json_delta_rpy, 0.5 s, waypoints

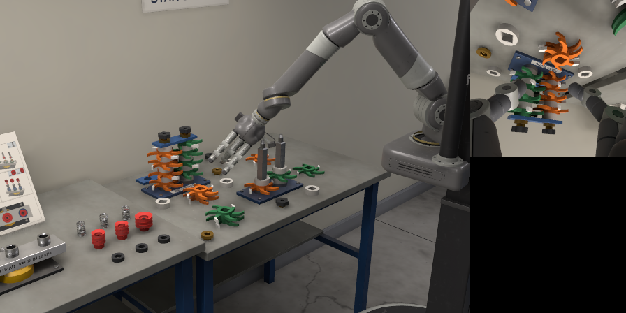R 629 375 171, 57 21 -80, -39 92 -3, 62, tips 0 -44 176, 30 124 157, 0 42 178, -30 124 157. Base. Camera -705 1824 903, 63 -70 -35, -74 -67 1

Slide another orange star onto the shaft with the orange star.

{"arm": {"position": {"x": 73.1, "y": 67.2, "z": -90.6}, "rotation": {"roll": 1.7, "pitch": 5.4, "yaw": -9.3}, "thumb": {"thumb_x": 0.0, "thumb_y": -0.3, "thumb_z": 0.0}, "index": {"index_x": 0.0, "index_y": 0.1, "index_z": -0.1}, "middle": {"middle_x": 0.0, "middle_y": 0.3, "middle_z": 0.1}, "ring": {"ring_x": 0.0, "ring_y": -0.1, "ring_z": 0.2}}, "base": {"forward": -0.2, "left": 0.0, "turn_left": 0.0}}
